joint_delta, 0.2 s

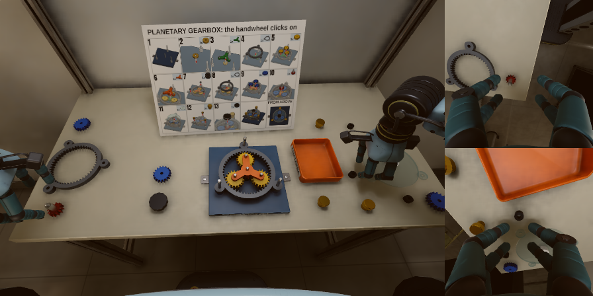R joints 96 80 -108 118 -102 87 -127, 386 -382 56, -5 -19 -98, 97 -25 0, 28, tips 19 -22 131, 19 23 131, -19 22 131, -19 -23 131. L joints 106 107 -100 139 -89 97 -137, 291 366 135, 0 0 -100, -99 -17 0, 57, tips 18 36 131, 19 -37 131, -19 -36 131, -19 36 131. Torso joints 700. Base. Head -1 56. Camera 123 -2 539, 56 -1 -83, -2 -100 0

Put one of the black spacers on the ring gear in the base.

R463485482483471451511501t500500500i500500500m500500500r500500500 L500500500500500500500499t500500500i500500500m500500500r500500500 B500500500
